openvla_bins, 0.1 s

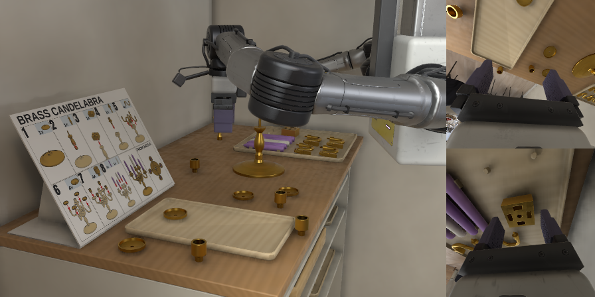R 264 -105 1921, 0 97 26, 43 -23 87, 68. L 3 -60 1094, -1 97 26, 6 -26 96, 94. Base. Camera 1321, 1 -97 -26

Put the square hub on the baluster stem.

128 133 129 128 128 128 185 128 128 128 128 128 128 255 128 128 128
